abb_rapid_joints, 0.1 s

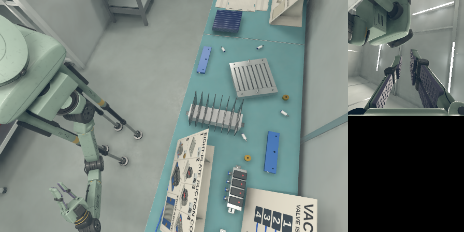R joints 78 33 -32 94 18 105 -128, 402 -313 229, -53 48 70, 2 -82 58, 16. Torso joints 618. Base. Camera 910 -78 947, -28 29 -91, 89 44 -13
MoveAbsJ [77.9,32.9,-31.8,93.8,18.3,104.5,-128.0], vmax, fine, tool0;
g_MoveTo 16.2;
Set_torso [617.6];
Set_base [0.0,0.0,0.0];

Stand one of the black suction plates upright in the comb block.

MoveAbsJ [76.1,34.4,-31.3,94.5,21.1,106.8,-127.3], vmax, fine, tool0;
